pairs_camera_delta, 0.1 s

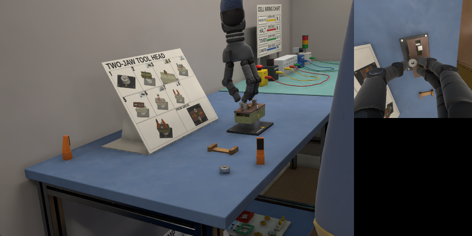R 217 -74 1295, 15 98 16, 66 2 -75, 20, tips 0 -22 176, 15 20 178, -15 21 178. Camera 1233, -7 -97 -25

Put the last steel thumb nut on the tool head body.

position x=-1 y=-2 z=-1 rotation rx=+0.0 ry=-1.6 rz=+0.3 grip=+6 thumb thumb_x=+0 thumb_y=-5 thumb_z=+0 index index_x=+0 index_y=+6 index_z=+0 middle middle_x=+0 middle_y=+5 middle_z=+0
